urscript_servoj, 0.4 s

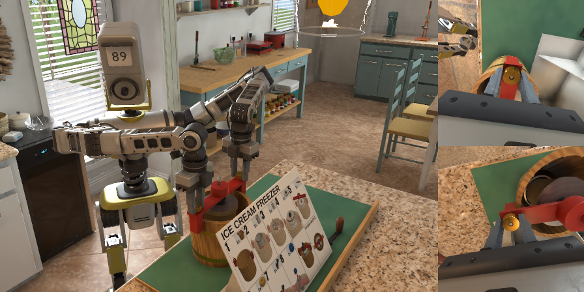R joints 107 -17 -90 39 -76 100 -161, 488 110 236, 0 0 -100, -61 79 0, 31. L joints -19 126 30 116 -57 82 159, 359 293 236, 0 0 -100, 86 51 0, 34. Torso joints 476. Base. Camera 1357 -123 824, -86 30 -41, 33 94 0
servoj([1.8715, -0.2963, -1.5733, 0.6737, -1.3195, 1.7377, -2.8102]) # right
rq_move(184) # right
servoj([-0.3271, 2.1927, 0.5236, 2.0227, -0.9898, 1.4269, 2.7797]) # left
rq_move(176) # left
set_torso([0.476])
set_base([0.000, 0.000, 0.0000])

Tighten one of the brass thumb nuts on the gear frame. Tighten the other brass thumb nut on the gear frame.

servoj([1.8715, -0.2961, -1.5739, 0.6736, -1.3189, 1.7376, -2.7991]) # right
rq_move(196) # right
servoj([-0.3293, 2.1928, 0.5254, 2.0212, -0.9913, 1.4267, 2.7687]) # left
rq_move(196) # left
set_base([0.000, 0.000, 0.0005])
